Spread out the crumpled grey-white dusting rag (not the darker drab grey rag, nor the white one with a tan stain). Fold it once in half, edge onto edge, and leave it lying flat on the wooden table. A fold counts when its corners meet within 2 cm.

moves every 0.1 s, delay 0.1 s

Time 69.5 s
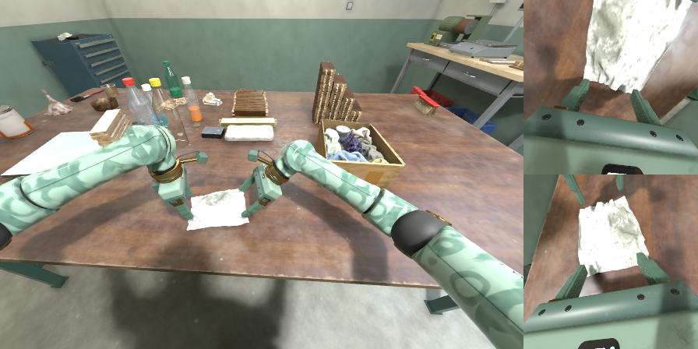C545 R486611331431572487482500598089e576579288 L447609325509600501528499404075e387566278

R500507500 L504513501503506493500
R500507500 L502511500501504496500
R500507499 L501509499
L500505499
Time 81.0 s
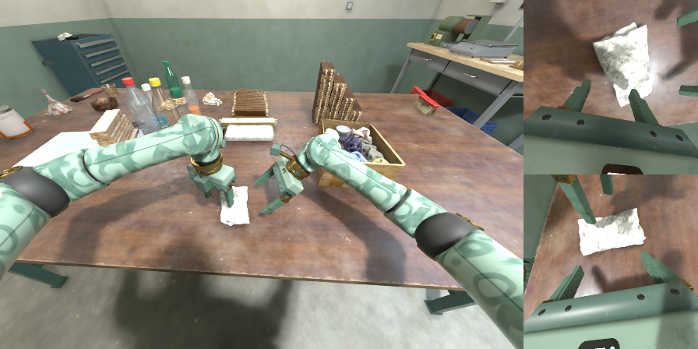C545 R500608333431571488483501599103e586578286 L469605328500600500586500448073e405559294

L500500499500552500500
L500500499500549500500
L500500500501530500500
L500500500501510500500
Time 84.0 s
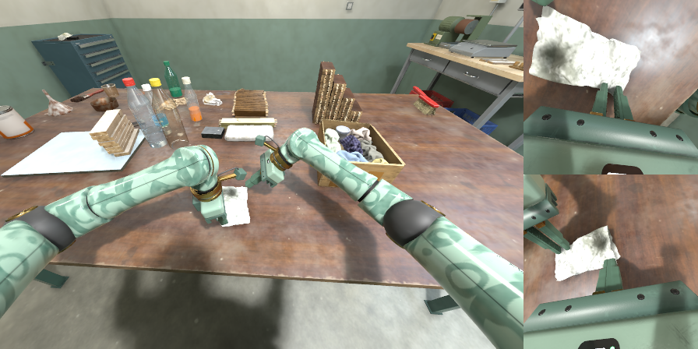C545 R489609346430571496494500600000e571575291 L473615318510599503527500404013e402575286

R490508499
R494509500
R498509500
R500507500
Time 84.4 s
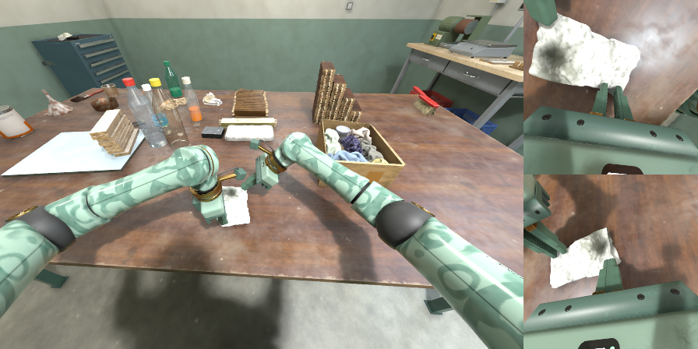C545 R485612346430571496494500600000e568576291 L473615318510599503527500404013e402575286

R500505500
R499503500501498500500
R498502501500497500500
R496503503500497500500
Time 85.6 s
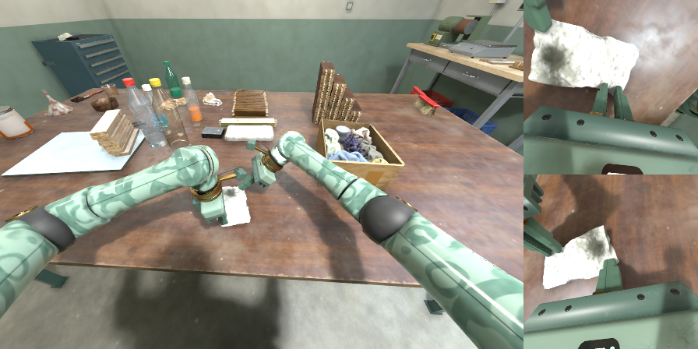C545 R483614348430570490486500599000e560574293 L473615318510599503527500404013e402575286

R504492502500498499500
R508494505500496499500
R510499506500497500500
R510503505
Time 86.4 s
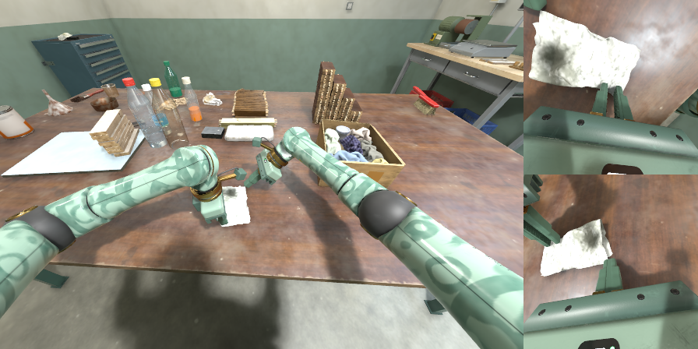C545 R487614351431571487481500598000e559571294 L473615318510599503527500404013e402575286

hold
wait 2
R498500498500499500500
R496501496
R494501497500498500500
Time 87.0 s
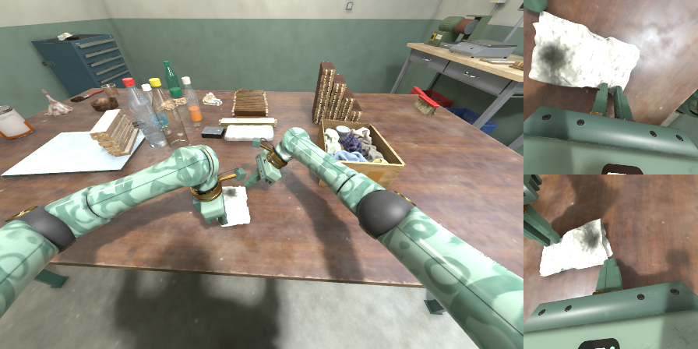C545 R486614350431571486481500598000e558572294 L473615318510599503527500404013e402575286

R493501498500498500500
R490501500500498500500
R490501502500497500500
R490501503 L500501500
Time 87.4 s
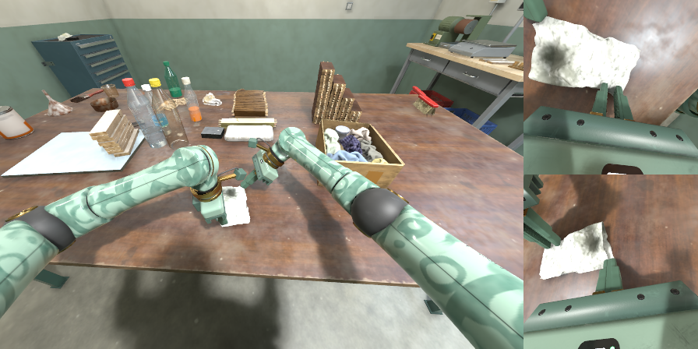C545 R484614350431571484478500597000e554570294 L472615318510599503527500404013e402575286

R492501502500498500500
hold
R497501500
hold
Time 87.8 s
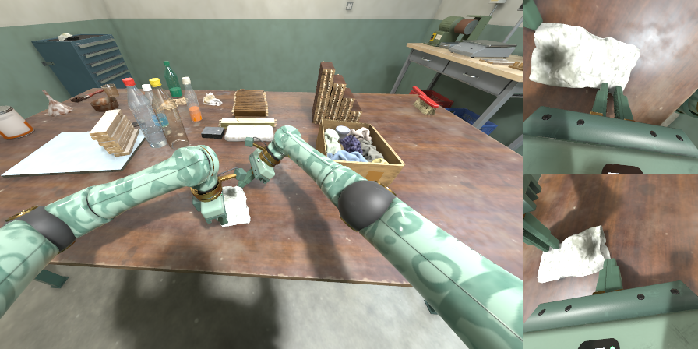C545 R482614351432571482475500597000e547566295 L473615318510599503527500404013e402575286

hold
L499492500
L498484501500500500509
L497480509500501501500
L496480518499501502516e507487510
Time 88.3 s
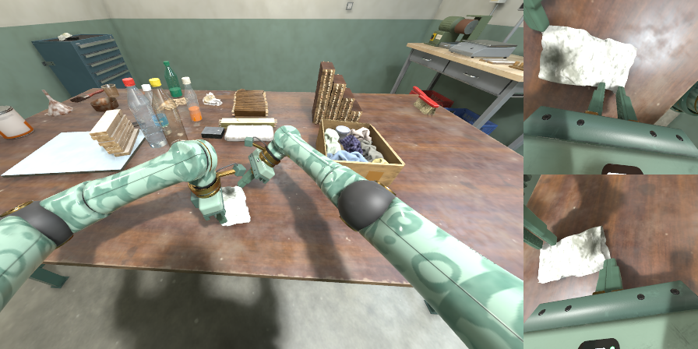C545 R482614351432571482475500597000e547565295 L472611318510599503526500404022e402573287

L495487528499502504500
L495496535499503505513
L495503536499503505500
L495507531499502504500
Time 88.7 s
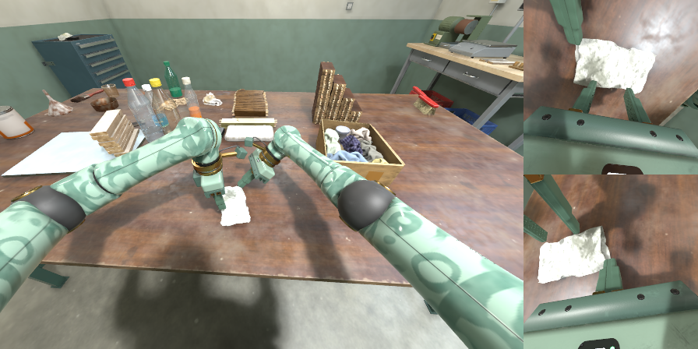C545 R482614351432571482475500597000e547565295 L470607333503600500523500403050e408567293

L496511518500501503500
L497515506
L496515500
L495513499
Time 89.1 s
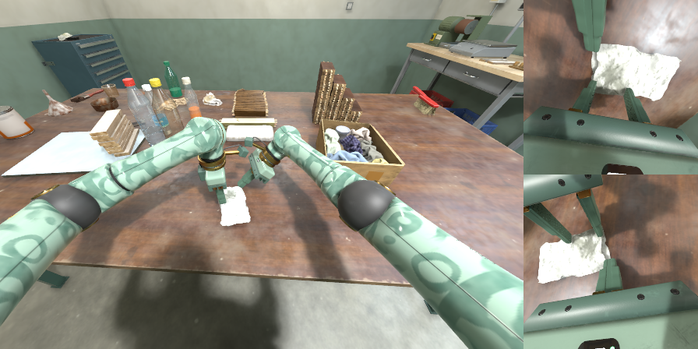C545 R482614351432571482475500597000e547565295 L468612338500600500522500402050e411569294

L496510499
L498507499
hold
hold
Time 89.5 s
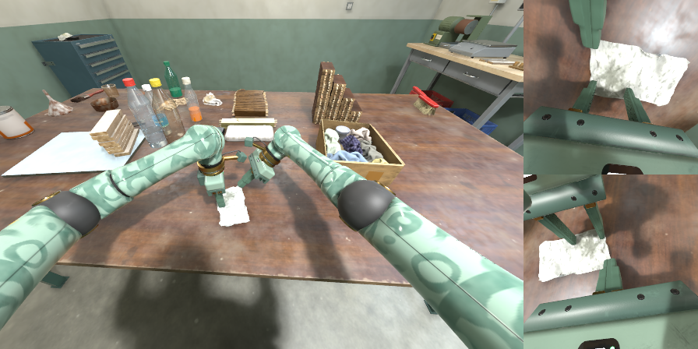C545 R482614351432571482475500597000e547565295 L467615337500600500522500402050e410572292

L500502500
R499500500 L500501500
R500495500 L499495499
R501488500501500500510 L498488499500500500504e498496501
R506480498501500499509 L495480498500500499500
R511477495500501498527 L492475497500501498516
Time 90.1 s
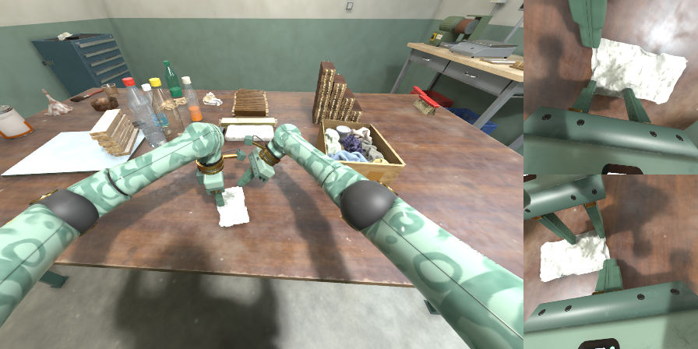C545 R482612351432571483475500597010e549566295 L467613337500600500522500402054e410571292

R517478492501502495500e535501502 L486474495501501496500
R521481488502502493540e539499501 L480476493501502494515
R523482485501502492529 L477477491501502493500
R524483485501503491538 L477477491501502493516
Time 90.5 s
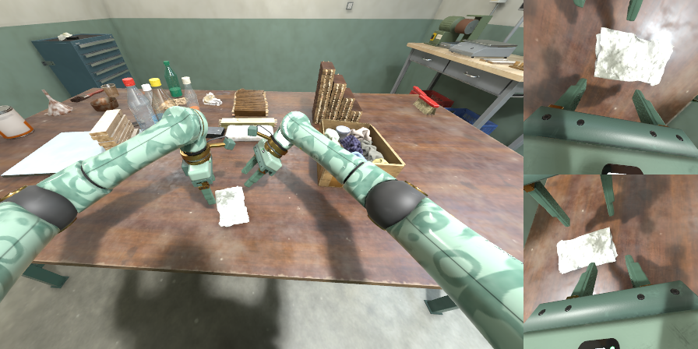C545 R488603348436576486478499597057e563567296 L461603335506600502520500402085e402566290

R525483485502503491500 L477477491501502494500
R525483486502502492516 L477478491501502494509
R520485488501502493500 L481481492501501494500
R514489491500501494500 L486486494500501496500
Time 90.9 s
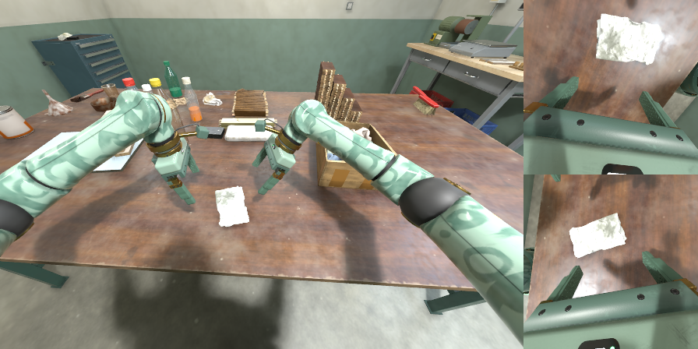C545 R499596342446584491482499598110e577563295 L451593331516599503517500401110e391562283

R508494495 L493493497500501498500
R504498499500500499500
hold
hold
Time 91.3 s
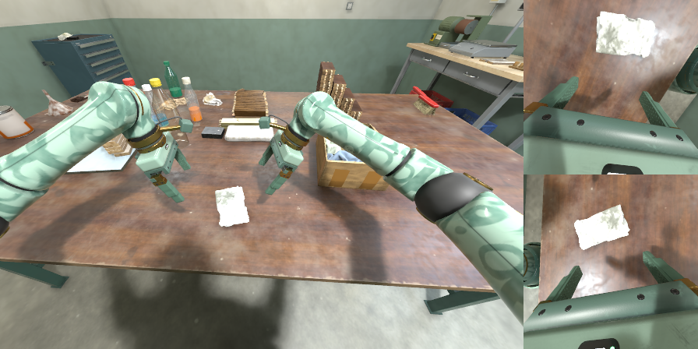C545 R503593340451587492483499599110e581561295 L447589330521598504516500401110e387561280

R499499499
hold
hold
hold
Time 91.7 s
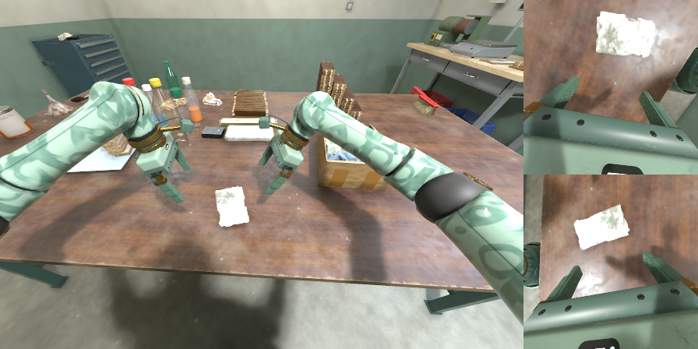C545 R503593340451587492483499599110e581561295 L447589330521598503516500401110e387561280

hold
hold
hold
hold
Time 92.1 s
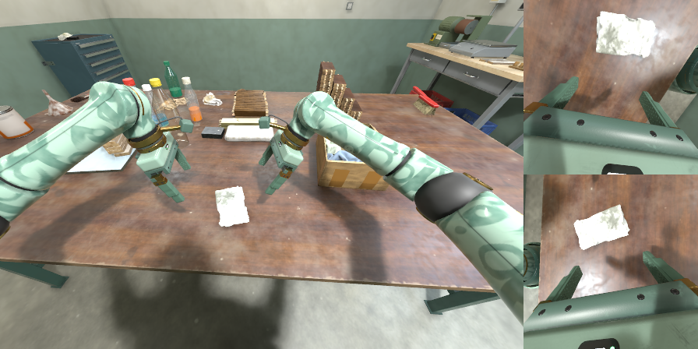C545 R503593340451587492483499599110e581561295 L447589330521598503516500401110e387561280

hold
hold
hold
hold
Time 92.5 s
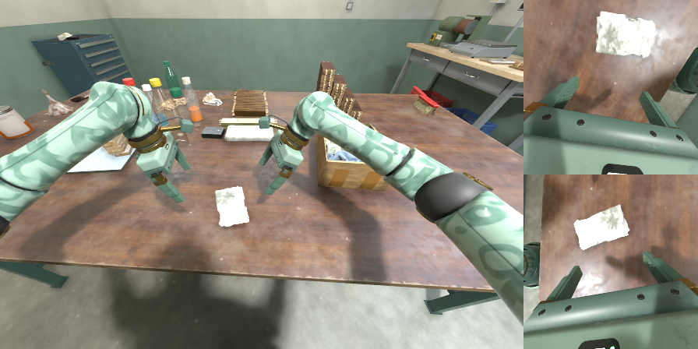C545 R503593340451587492483499599110e581561295 L447589330521598503516500401110e387561280

done
